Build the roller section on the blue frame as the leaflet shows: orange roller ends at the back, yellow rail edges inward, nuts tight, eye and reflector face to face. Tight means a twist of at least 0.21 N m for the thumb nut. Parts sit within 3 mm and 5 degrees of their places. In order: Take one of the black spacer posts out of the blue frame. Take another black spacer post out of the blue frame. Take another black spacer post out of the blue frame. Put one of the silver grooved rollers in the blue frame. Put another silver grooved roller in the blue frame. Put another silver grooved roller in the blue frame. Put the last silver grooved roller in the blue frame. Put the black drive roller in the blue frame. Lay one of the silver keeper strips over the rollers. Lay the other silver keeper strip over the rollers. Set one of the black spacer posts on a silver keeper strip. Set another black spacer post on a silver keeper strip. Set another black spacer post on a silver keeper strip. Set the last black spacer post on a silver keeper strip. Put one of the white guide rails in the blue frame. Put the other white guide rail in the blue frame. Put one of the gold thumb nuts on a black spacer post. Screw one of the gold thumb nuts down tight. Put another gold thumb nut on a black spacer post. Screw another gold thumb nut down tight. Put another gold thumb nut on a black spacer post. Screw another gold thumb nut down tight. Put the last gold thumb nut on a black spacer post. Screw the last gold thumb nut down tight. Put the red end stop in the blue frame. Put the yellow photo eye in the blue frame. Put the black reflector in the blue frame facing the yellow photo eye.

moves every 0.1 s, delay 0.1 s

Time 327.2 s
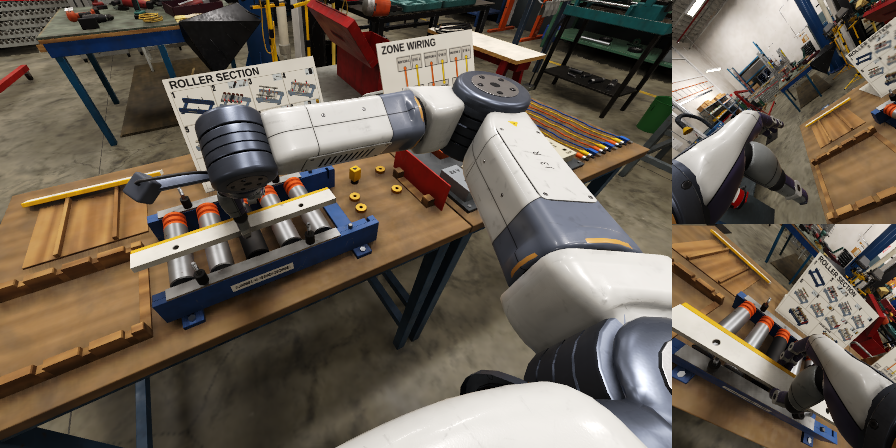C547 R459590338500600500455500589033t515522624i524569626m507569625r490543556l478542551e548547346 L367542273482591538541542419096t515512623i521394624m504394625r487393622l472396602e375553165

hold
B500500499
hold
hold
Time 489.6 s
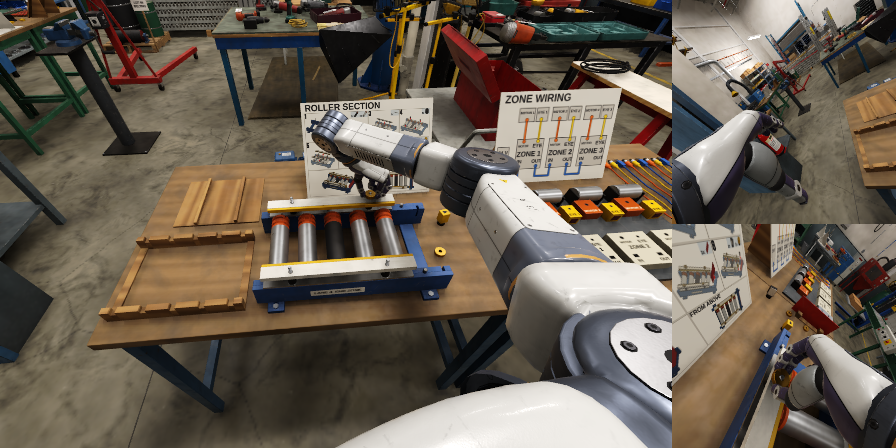C547 R524629403500600501600500502021t516528624i525562625m506565625r490543556l478542551e557573343 L367541273482591538541542419096t515512623i521394624m504394625r487393622l472396602e375552165

R500500498500509500500t503527490i496484494
hold
hold
Rt501524492i497486495m500490496
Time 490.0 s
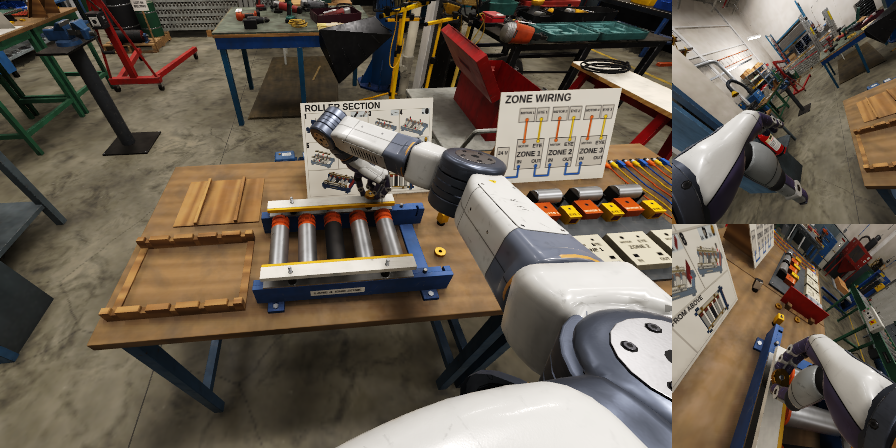C547 R524629403501600501600500490021t517527624i525563626m506564625r490543556l478542551e552573343 L367541273482591538541542419096t515512623i521394624m504394625r487393622l472396602e375552165

Rt500510498i498494499m500496499
Rt500499500i500501500m500501500
Rt500497500i500503500m500503500
R500501499t500496500i500504500m500505500
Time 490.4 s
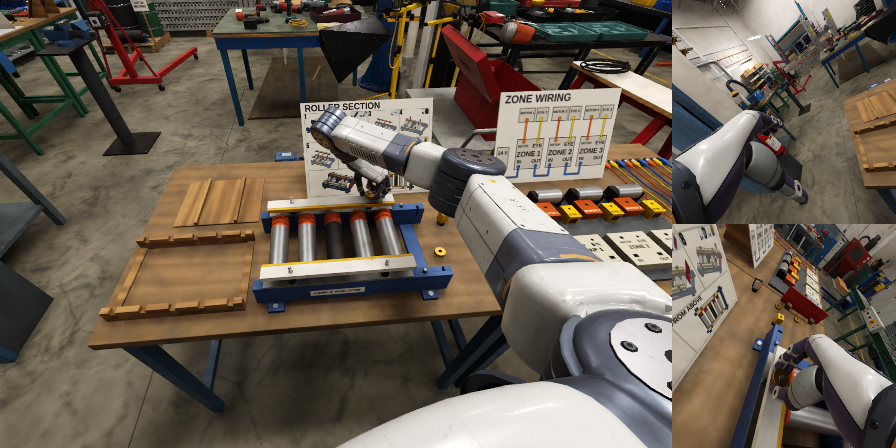C547 R524629403501600501600499490023t517526624i525564626m506565625r490543556l478542551e552573343 L367541273482591538541542419096t515512623i521394624m504394625r487393622l472396602e374552165

Rt498493500i500510499m500509500r500500503l500499503
R500500500500499501500i499510499m500506500r500499504
Rt498497500i499506499r500498507l501498506
Rt499500500i499501500m501501500
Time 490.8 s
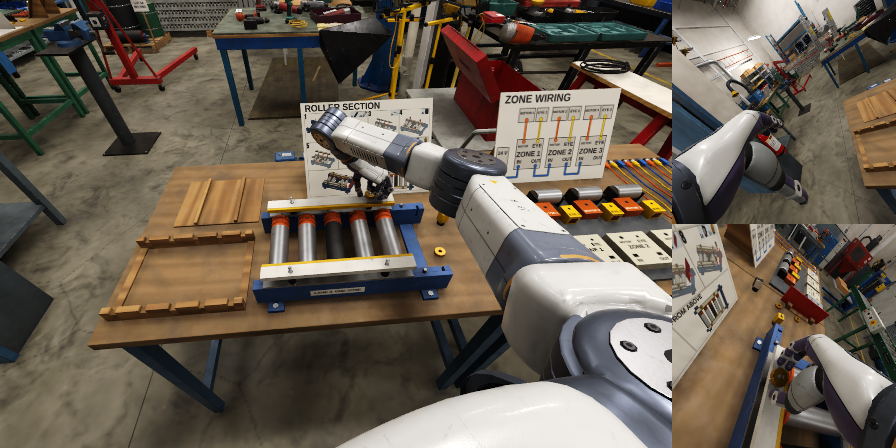C546 R524629403500600500600500491038t516520624i525573625m506573625r490542558l478541553e552574343 L367541273482591538541542419096t515512623i521394624m504394625r487393622l472396602e374552166

Rr500500504l500500503
Rr500500502l500500502
Rr500500502l500500502
hold
Rr500500502
R500500500500497500500l500499501
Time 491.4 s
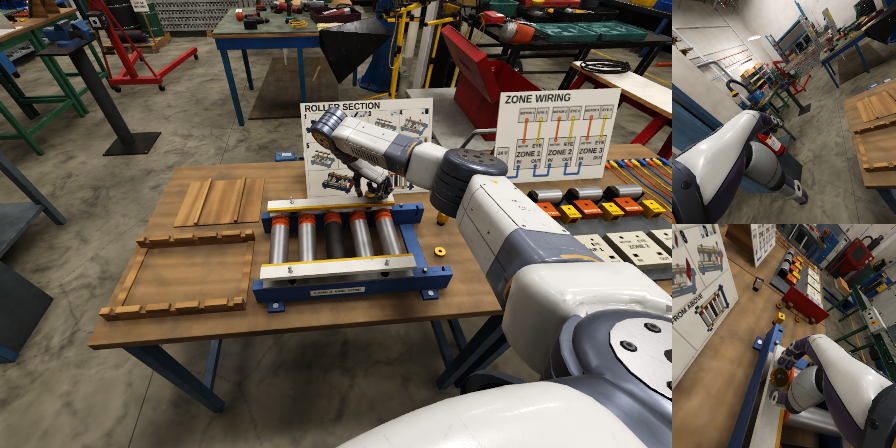C546 R524629403500600500600500491039t515520624i524574625m507574625r490541565l479540559e553574343 L367541273482591538541542419096t515512623i521394624m504394625r487393622l472396602e374552166

R500500500500490500500
R501500500500482500500
R501500501500473500500e525494498
R501500501500464500500
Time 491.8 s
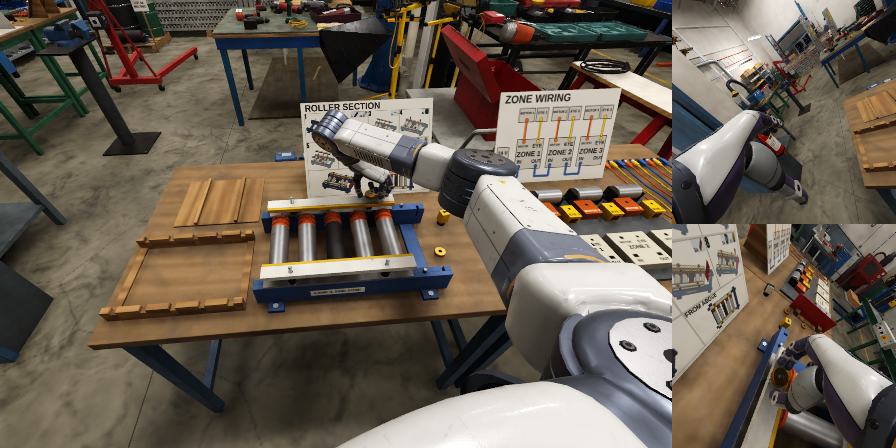C547 R524629403500600500600500508039t515520624i524574625m507574625r490541566l478539560e556574343 L367541273482591538541542419096t515512623i521394624m504394625r487393622l472396602e375552166

R500500501500455500500
R500500500500450500500
R500500500500447500500
R501500499500446500500e548488485
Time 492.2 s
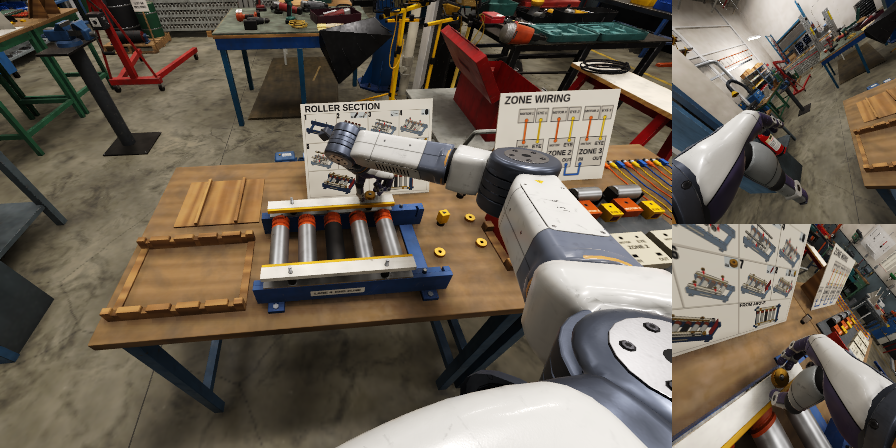C546 R523629403500600500582500557039t515520624i524574625m507574625r490541566l478539560e571571341 L367542273482591538541542419096t515512623i521394624m504394625r487393622l472396602e375552165

R500500499500446500500
R500499500500446501500
R500499501500446501500
R500500501500448501500
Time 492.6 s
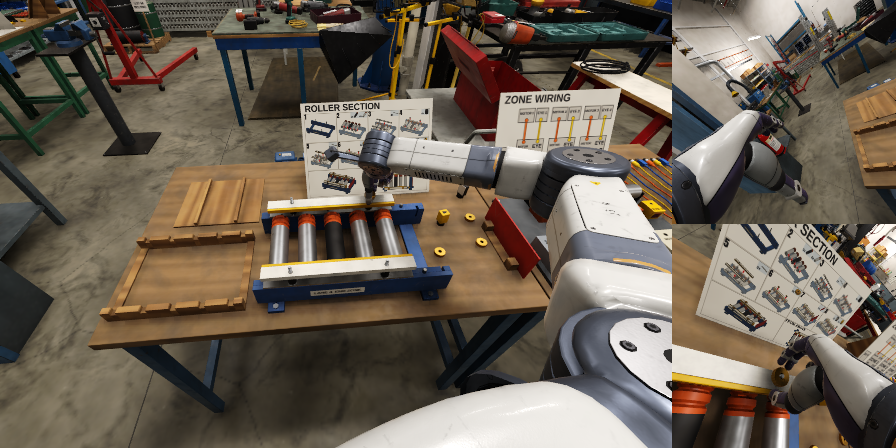C546 R523629403501600500513500599039t515520624i524574625m507574625r490541566l478539560e588567335 L367541273482591538541542419096t515512623i521394624m504394625r487393622l472396602e375552165

R500500501500453501500e521488488
R500500501500458501500
R501499501500460501500
R500499501500462501500
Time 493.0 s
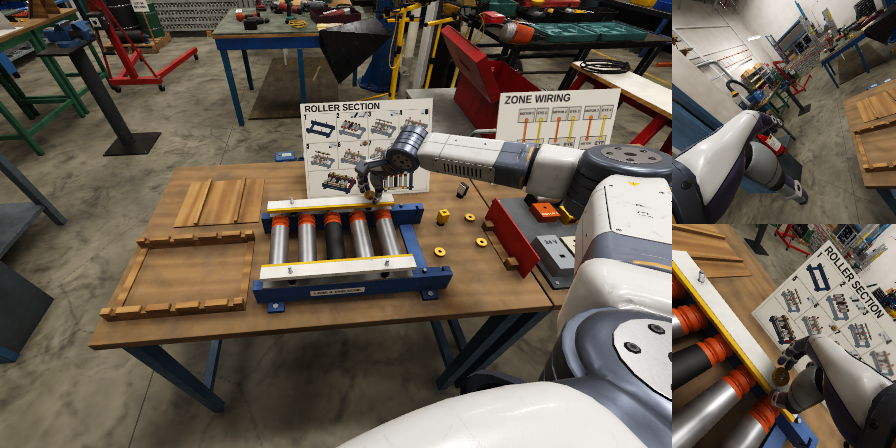C546 R523629403501600500457501590039t515520624i524574625m507574625r490541566l478539560e597564330 L367541273482591538541542419096t515512623i521394624m504394625r487393622l472396602e374552165

R501498502500463501500
R500499501500463501500
R500500501500462501500
R500501501500461501500
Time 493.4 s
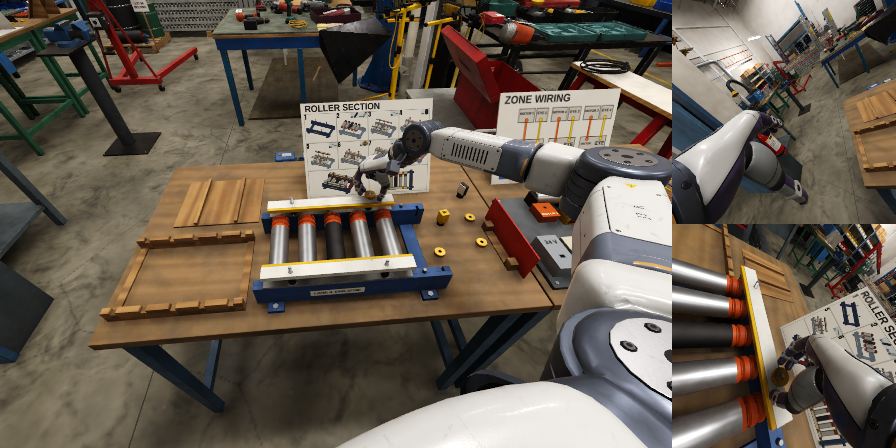C546 R524629403501600500414500552039t515520624i524574625m507574625r490541566l478539560e596565330 L367541273482591538541542419096t515512623i521394624m504394625r487393622l472396602e375552165

R500501500500462500500
R499501500500465500500
R499500500500472500500
R500500500500480500500
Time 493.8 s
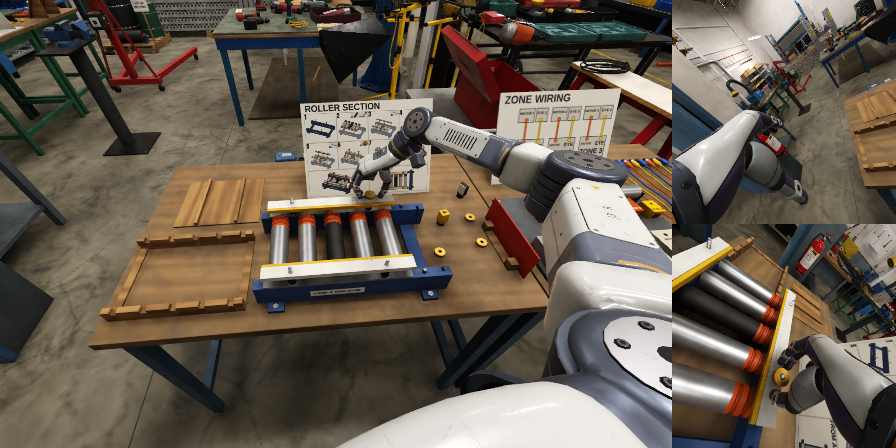C547 R523629403500600500400500505039t515520624i524574625m507574625r490541566l478539560e587569334 L367542273482591538541542419096t515512623i521394624m504394625r487393622l472396602e375552165

R501500500500489500500
hold
hold
R500500500
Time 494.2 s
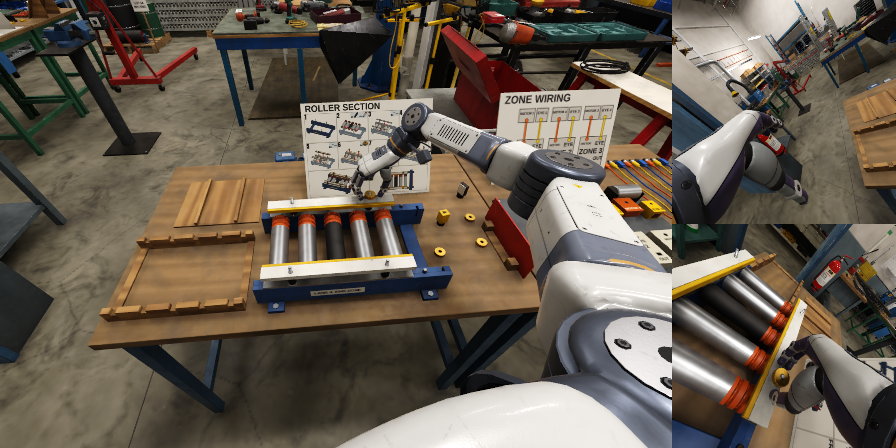C546 R524629403499600500400499491039t515520624i524574625m507574625r490541566l478539560e582570337 L367541273482591538541542419096t515512623i521394624m504394625r487393622l472396602e375552165

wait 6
Rt500505500i500495500m500495500
hold
Rt500505500i500495500
Rt500504500i500495500m500495500
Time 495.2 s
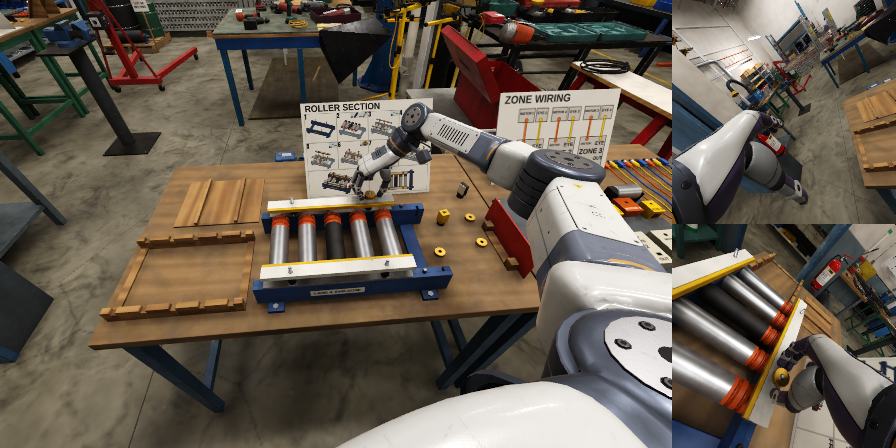C546 R524629403500600500400500492032t515523624i524570625m507570625r490541566l478539560e582570337 L367542273482591538541542419096t515512623i521394624m504394625r487393622l472396602e375552165

Rt500504500i500495500m500495500
Rt500504500i500495500
Rt500501500i499500500m500499500
Rt501511497i499495499m499495498r500500498l501501499
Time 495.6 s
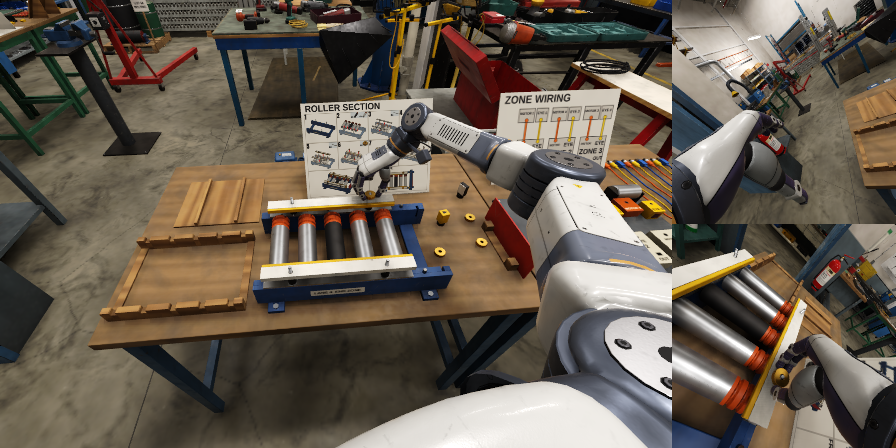C546 R524629403500600500400500492025t515526625i524566626m507566626r490541566l478539560e582570337 L367542273482591538541542419096t515512623i521394624m504394625r487393622l472396602e375552165

Rt502522493i498491497m499490496r500500497l501500497
Rt502528489i498486495m499487494
Rt502526490r500500497l501500497
Rt502527490i498485495m500486494r500500497l501500497
Ri498486496
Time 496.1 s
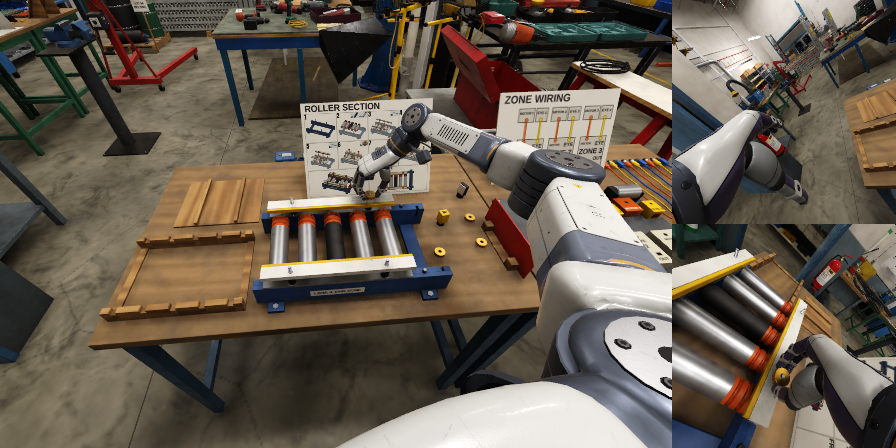C546 R524629403500600500400500491022t516529624i524565625m506566625r490541563l479539557e582570337 L367541273482591538541542419096t515512623i521394624m504394625r487393622l472396602e375552165

Rr500500497l500500498
Rt501523493i498488497m500488496l500500498
R500500500500501500500r500501497l500500498
R500500500500507500500t501523492r500501497l500501498
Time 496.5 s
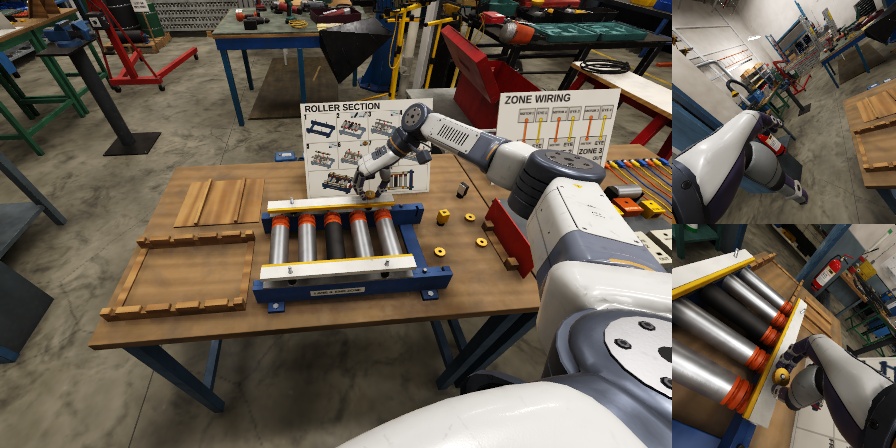C546 R524629403500600500400500492022t516528624i524565625m506566625r490540559l479539554e582570337 L367541273482591538541542419096t515512623i521394624m504394625r487393622l472396602e375552165

R500500500500515500500
R500500500500525500500
R501500500500533500500r500501499l500501499e528490487
R501500500500537500500
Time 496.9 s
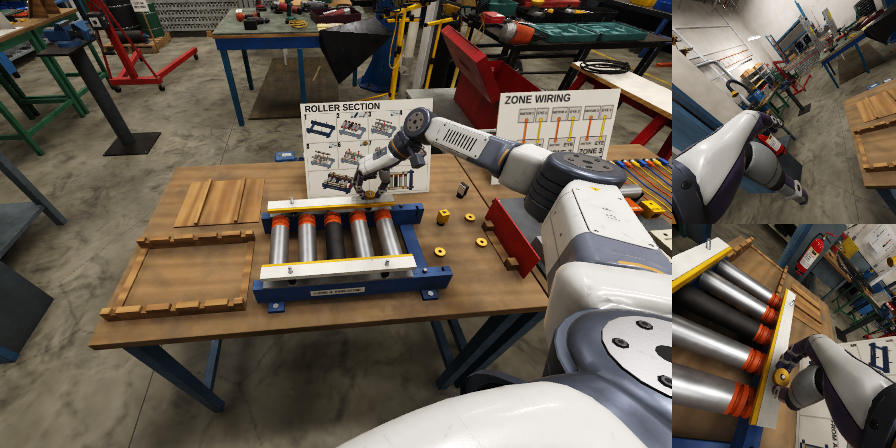C546 R523629403500600500401500510022t515528624i524564625m507566625r490541557l479540552e587570334 L367542273482591538541542419096t515512623i521394624m504394625r487393622l472396602e375552165

R500500500500538500500t503525492i498488496m499487495r500501499l500501499
R500500500500538500500t503527490i498486495m499485494r500501499
R500500501500538500500l500501500
R501500501500538500500t504527490
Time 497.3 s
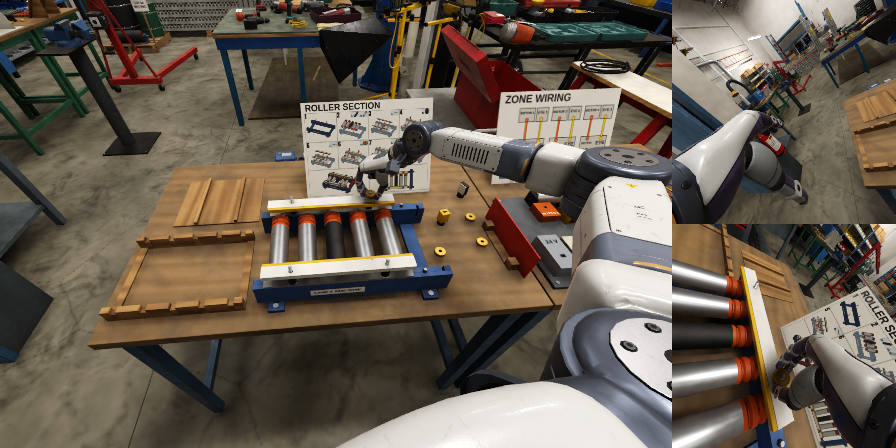C546 R523629403500600500422500563022t514528624i524564625m507566625r490542556l478541551e596565330 L367541273482591538541542419096t515512623i521394624m504394625r487393622l472396602e374552166

R501500500500539500500
R501500501500541500500
R501500501500543500500
R501500500500546499500
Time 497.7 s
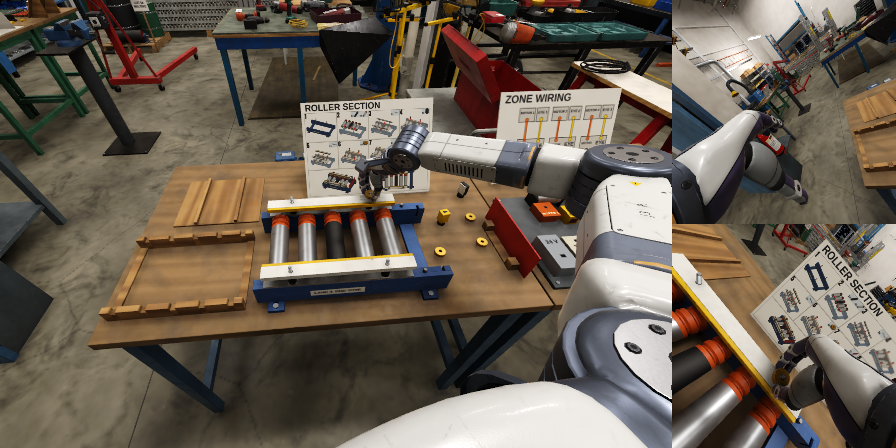C547 R523629403500600500465500594021t515528624i524564625m507565625r490543556l478542551e597563329 L367541273482591538541542419096t515512623i521394624m504394625r487393622l472396602e374552166

R501500500500551499500
R501500500500554500500
R501500500500555500500
R501500499500554500500e456508518
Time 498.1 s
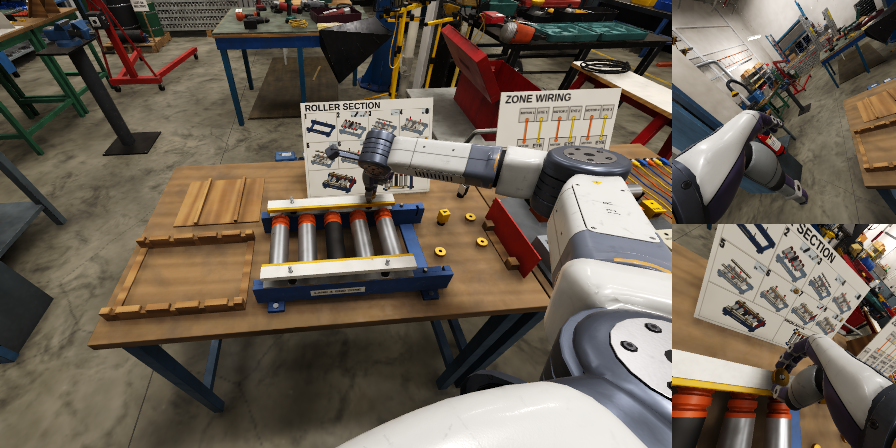C547 R523629403499600500533500594021t516528624i524564625m507565625r490543556l478542551e588567334 L367541273482591538541542419096t515512623i521394624m504394625r487393622l472396602e375552166

R501500499499554499500
R500500499499553499500
R500500499499552499500
R500500499500547500500
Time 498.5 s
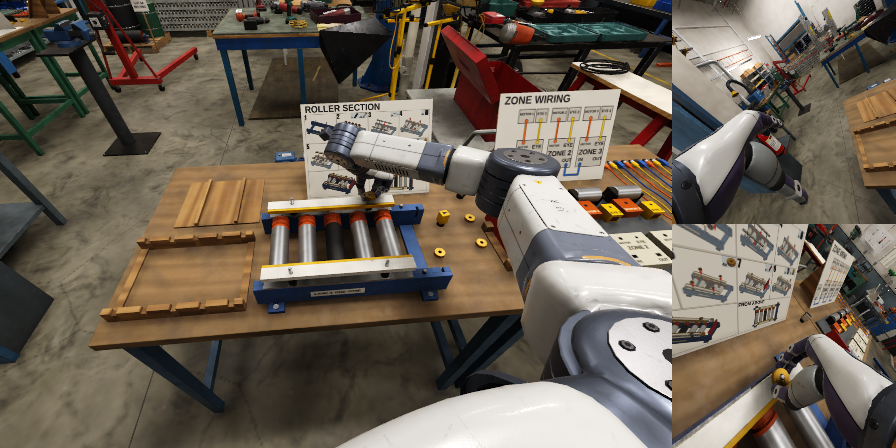C547 R523630403499600500588500548021t516528624i524564625m507565625r490543556l478542551e570572341 L367542273482591538541542419096t515512623i521394624m504394625r487393622l472396602e375552165

R500500498500540500500e464503506
R500500498500530500500
R500500499500522499500
R500500499500513500500
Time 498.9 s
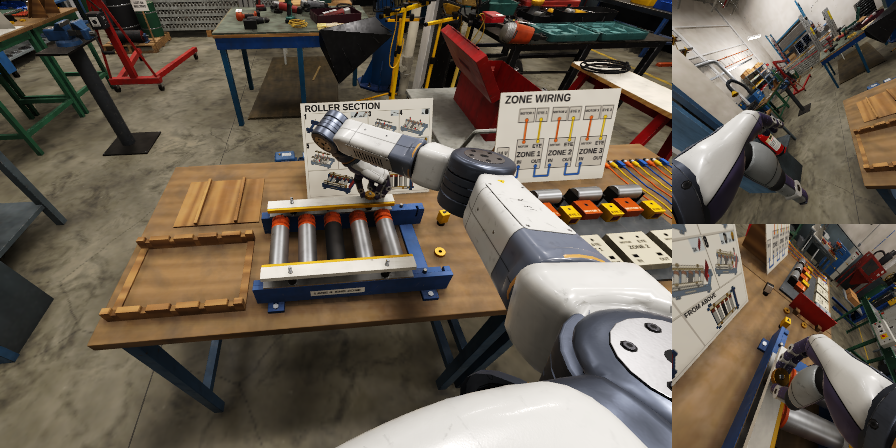C547 R523629403500600501600500499021t517528624i524564625m507565625r490543556l478542551e556573343 L367542273482591538541542419096t515512623i521394624m504394625r487393622l472396602e375552165

hold
Rt500527490m499487494
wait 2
Rt500517495i499492498m500492497
Rt500503500i500499500m500499500
Rt500498500i500502500m500502500
Rt500497500i500504500m500504500
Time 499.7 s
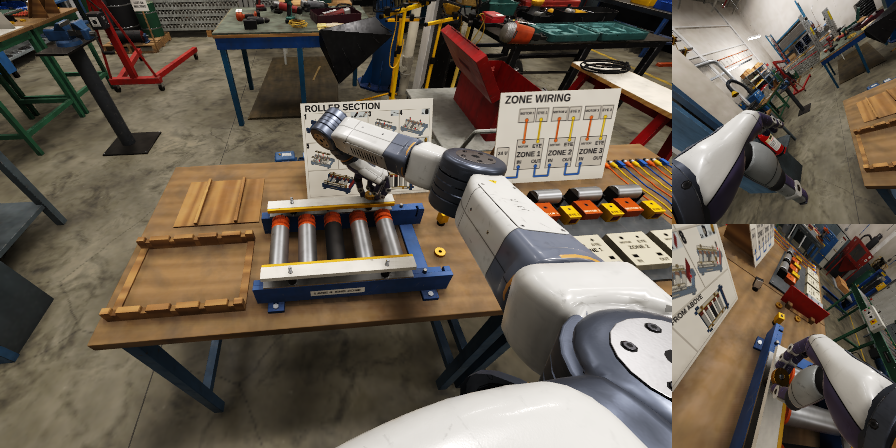C547 R523629403500600501600500490023t516527624i525565625m506565625r490543556l478542551e552573343 L367541273482591538541542419096t515512623i521394624m504394625r487393622l472396602e375552165

Rt500493500i499508500m500508500r500499501l500499501
Rt499493500i499508500r500497503l500500503
Rt499495500i499505500r500498506l500499504
Rt499499500r500499504l501497504
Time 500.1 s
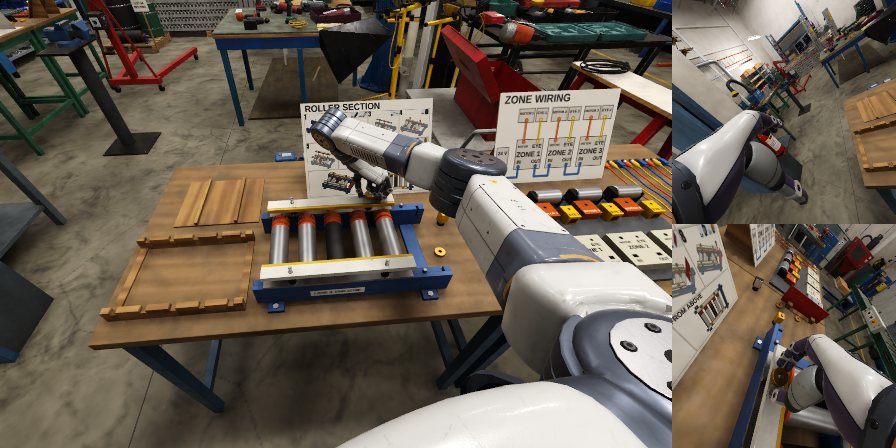C546 R523629403500600500600500491036t516521625i524572626m506572625r490541557l478541552e552574343 L367541273482591538541542419096t515512623i521394624m504394625r487393622l472396602e375552165

Rr500500503l501498505
Rt499501500r500500502l500500503
Rr500500502l500501503
Rr500500502l500500502
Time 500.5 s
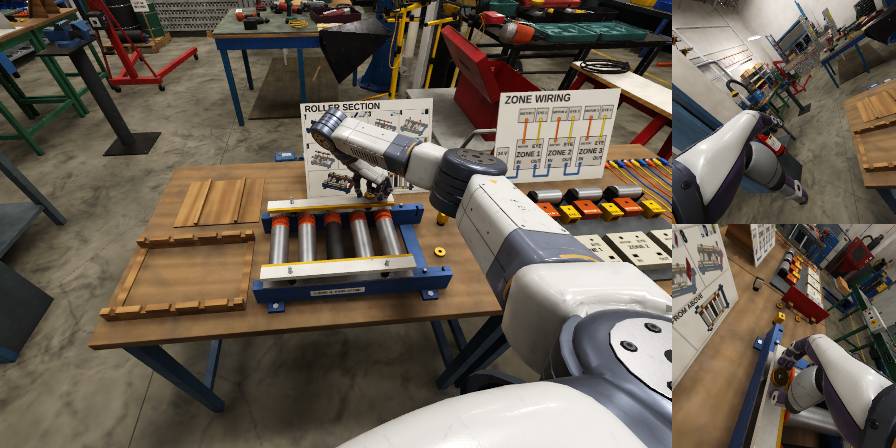C546 R523629403500600501600500491039t516520625i523574625m506574625r490540562l478539558e552574343 L367541273482591538541542419096t515512623i521394624m504394625r487393622l472396602e375552165

Rr500500502
Rr500500502
R500500500500494500500r500500502
R500499500500486500500
R501499500500476500500
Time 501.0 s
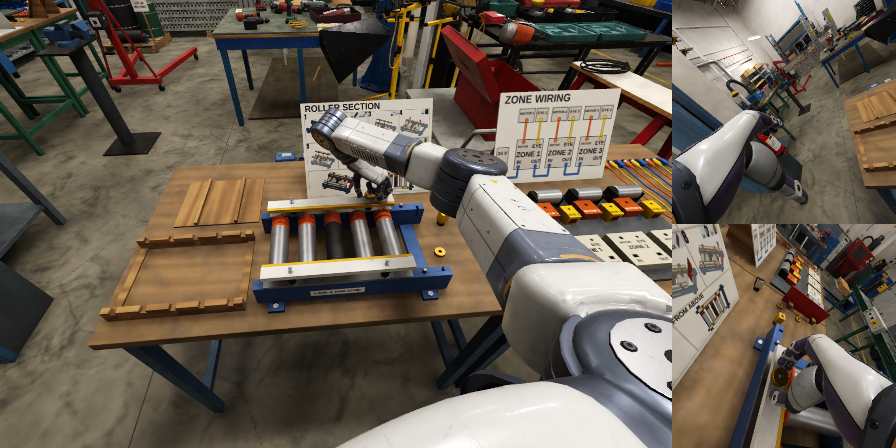C547 R523629403500600501600501493039t515520625i523574625m506574625r490540565l478539559e553573343 L367541273482591538541542419096t515512623i521394624m504394625r487393622l472396602e375552165

R501499500500469500500
R501500500500459500500e537493495
R501501500500452500500
R501501500500447500500
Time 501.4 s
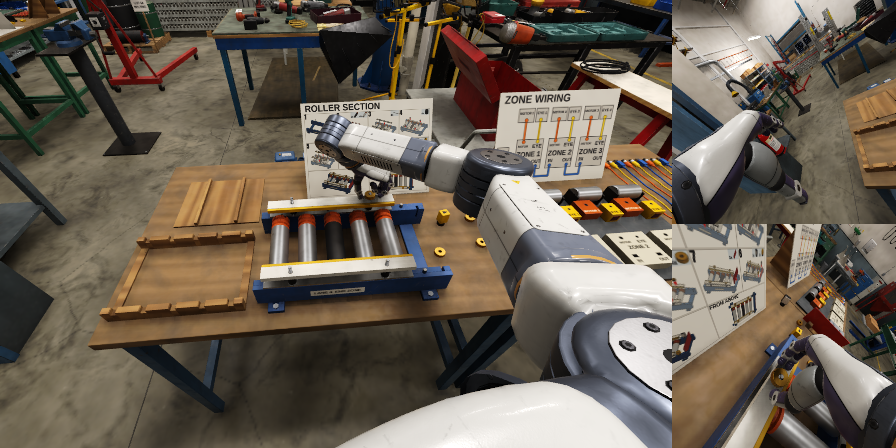C547 R523629403500600500594500534039t515520625i523574625m506574625r490540566l478539559e564573342 L367542273482591538541542419096t515512623i521394624m504394625r487393622l472396602e375552165

R501501499500446500500
R500500499500446500500e547489484
R500500500500446500500
R500500500500446501500
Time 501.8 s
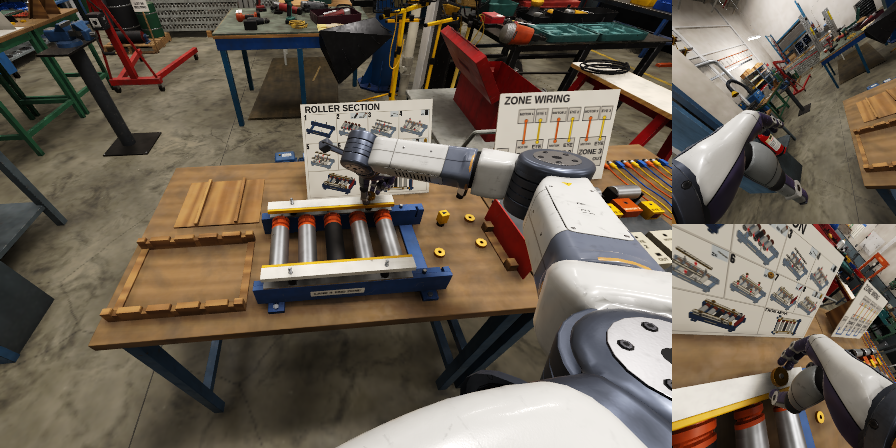C546 R523630403500600500547500588039t515520625i523574625m506574625r490540566l478539559e582569337 L367542273482591538541542419096t515512623i521394624m504394625r487393622l472396602e375552165

R500499500500446501500
R500499501500451501500e525489486
R500499501500455501500
R500499502500459501500e509491495
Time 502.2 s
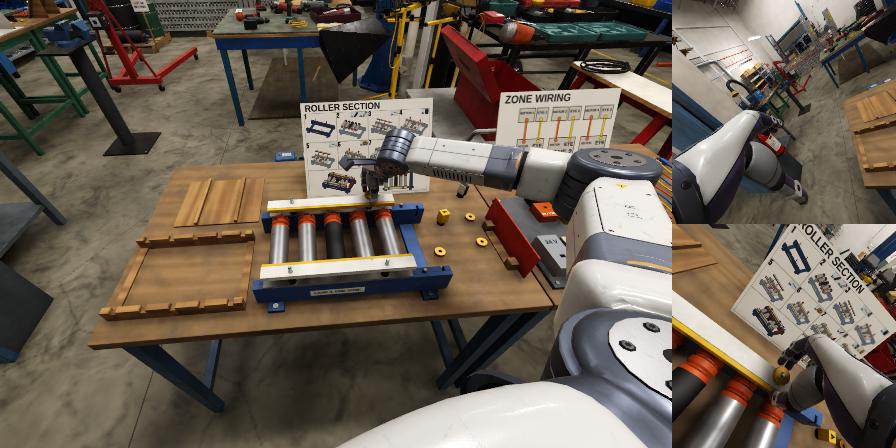C546 R523629402501600499477501597039t515520625i523574625m506574625r490540566l478539559e595565330 L367541273482591538541542419096t515512623i521394624m504394625r487393622l472396602e374552166

R500499502500461501500
R501499503500463501500
R501500502500464501500
R500500501500463501500
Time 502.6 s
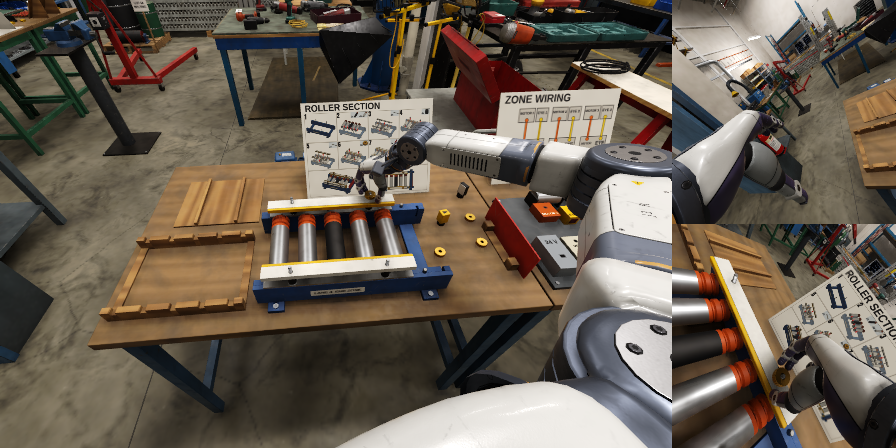C546 R524629403501600500430501571039t515520625i523574625m506574625r490540566l478539559e597563329 L367541273482591538541542419096t515512623i521394624m504394625r487393622l472396602e375552166

R500500501500461501500
R499500500500461501500
R499500500500463500500
R499500500500469500500
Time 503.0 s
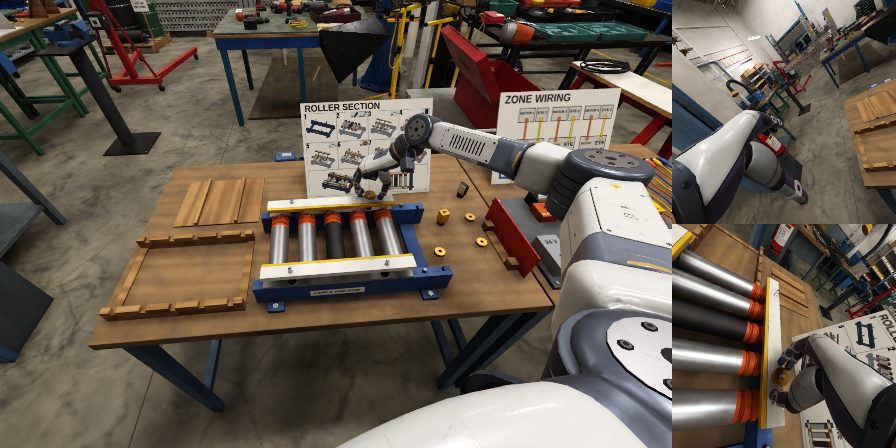C546 R524629403500600500406500534039t515520625i523574625m506574625r490540566l478539559e591567332 L367541273482591538541542419096t515512623i521394624m504394625r487393622l472396602e374552166

R500500500500476500500
R500500500500485500500
R500500500500493500500
hold
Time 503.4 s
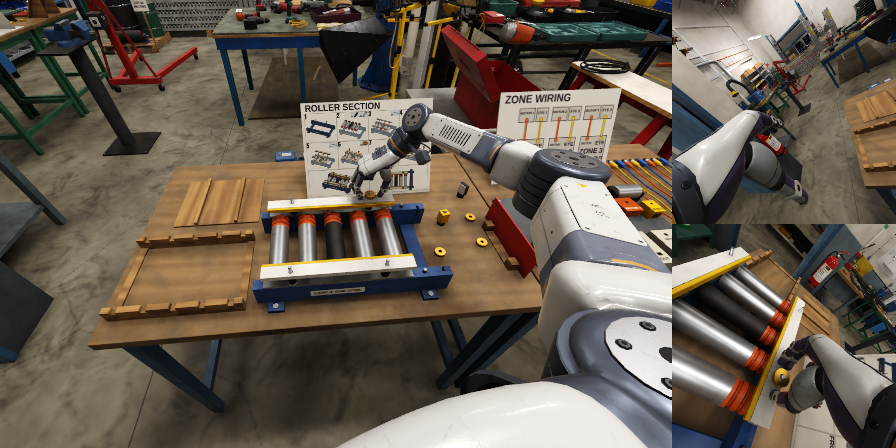C547 R524629403500600500400500495039t515520625i523574625m506574625r490540566l478539559e583570336 L367541273482591538541542419096t515512623i521394624m504394625r487393622l472396602e375552165

hold
hold
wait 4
Rt500506500i500495500m500495500
hold
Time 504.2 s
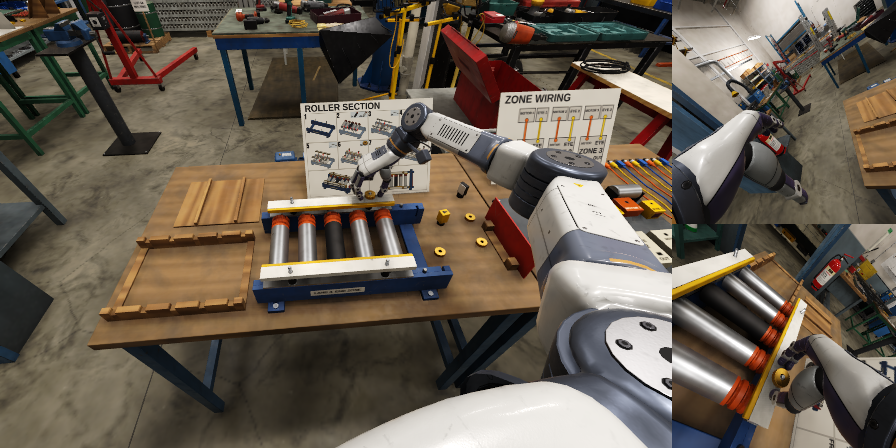C546 R523629403500600500400500492039t515520625i523574625m506574625r490540566l478539559e582570337 L367541273482591538541542419096t515512623i521394624m504394625r487393622l472396602e374552165

Ri500495500m500495500
Rt500505500i500495500m500495500
Rt500505500i500495500m500495500
Rt500500499i500495500m500495500
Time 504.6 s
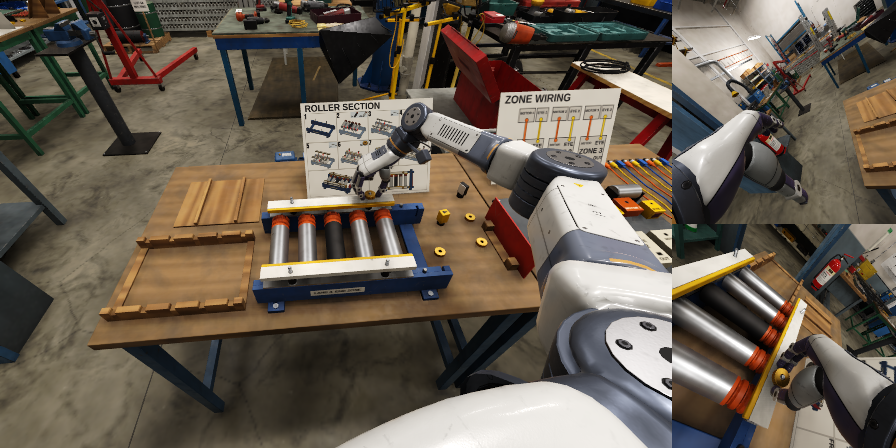C546 R523629403500600500400500492028t515525625i523569626m506568625r490540566l478539559e582570337 L367541273482591538541542419096t515512623i521394624m504394625r487393622l472396602e374552165

Rt500502499i500499499m500499499
Rt501513496i499495498m500494497r500500499l501500499
Rt502524493i499491497m500490496r500500497l501500497
Rt503530489i498487496m499486494
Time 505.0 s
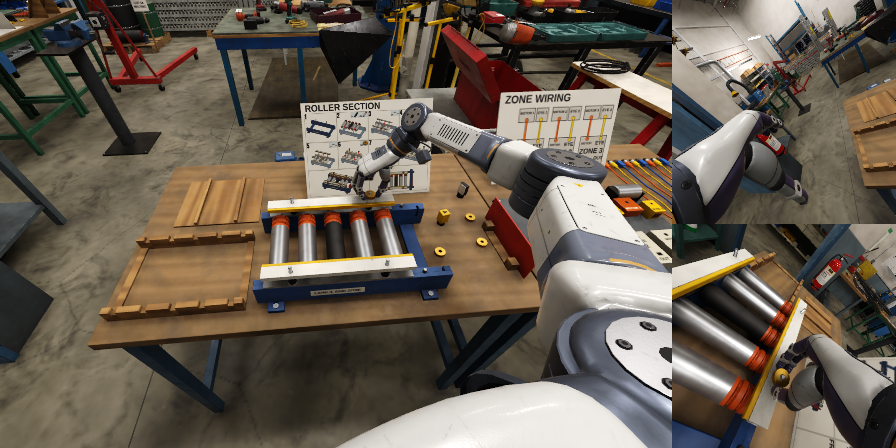C547 R524629403500600500400500492024t515527624i523565625m506566625r490540565l479539559e582570337 L367541273482591538541542419096t515512623i521394624m504394625r487393622l472396602e375552165

R500499500t503529490i498487496r500500497
Rr500500497l500500498
Rt503527490i498486496l500500498
Rr500500497l501501498
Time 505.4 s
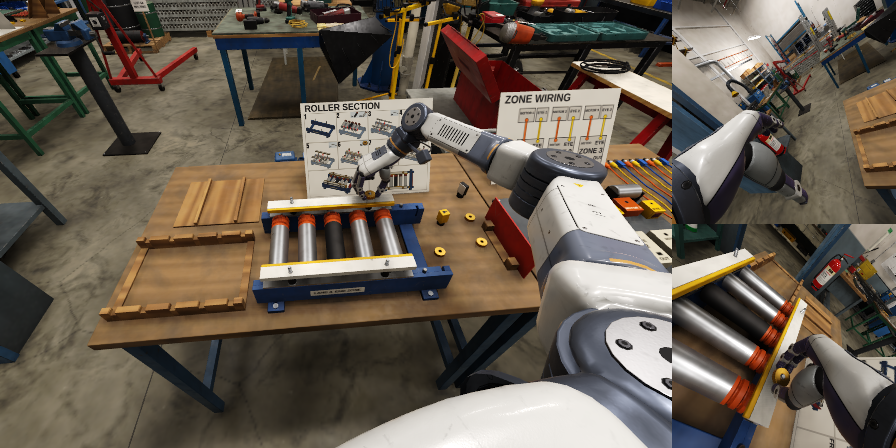C547 R524629403500600500400500492022t515529624i523565625m505566625r490540562l479539556e582570337 L367541273482591538541542419096t515512623i521394624m504394625r487393622l472396602e374552165

R499499500r500500497l501501498
hold
Rt502527490r500501497l500500498
hold
hold
